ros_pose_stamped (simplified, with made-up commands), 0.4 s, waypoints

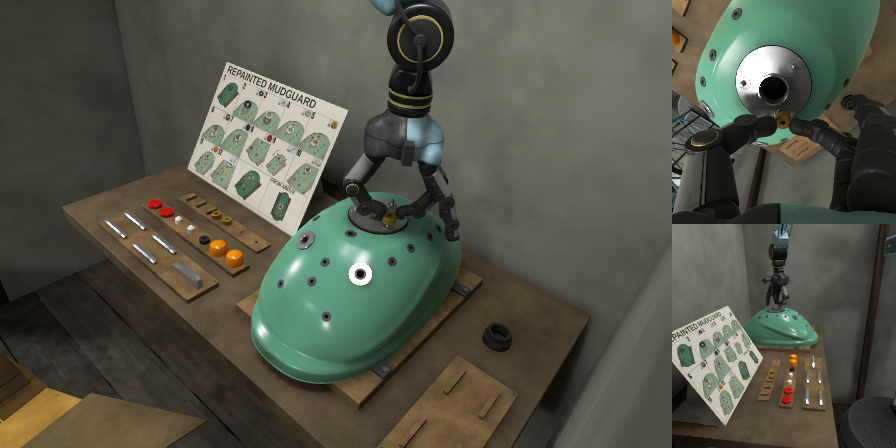R 689 -164 220, 0 0 -100, 64 -77 0, 14, tips 0 -21 158, 30 95 176, 0 16 160, -30 95 176. Base. Camera 148 -490 626, 64 52 -57, 66 -74 7
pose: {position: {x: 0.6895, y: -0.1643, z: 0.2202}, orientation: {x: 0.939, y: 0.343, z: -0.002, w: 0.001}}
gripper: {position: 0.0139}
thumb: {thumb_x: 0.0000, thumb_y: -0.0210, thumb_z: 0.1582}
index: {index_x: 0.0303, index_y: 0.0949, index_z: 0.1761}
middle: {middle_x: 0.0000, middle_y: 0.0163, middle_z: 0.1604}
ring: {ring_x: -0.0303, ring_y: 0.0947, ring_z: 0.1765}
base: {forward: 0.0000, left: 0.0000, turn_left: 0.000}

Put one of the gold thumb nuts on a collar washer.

pose: {position: {x: 0.6881, y: -0.1628, z: 0.2162}, orientation: {x: 0.939, y: 0.343, z: -0.002, w: 0.002}}
gripper: {position: 0.0000}
thumb: {thumb_x: 0.0000, thumb_y: -0.0150, thumb_z: 0.1550}
index: {index_x: 0.0303, index_y: 0.0957, index_z: 0.1755}
middle: {middle_x: 0.0000, middle_y: 0.0074, middle_z: 0.1561}
ring: {ring_x: -0.0303, ring_y: 0.0943, ring_z: 0.1766}
base: {forward: -0.0002, left: 0.0000, turn_left: 0.000}
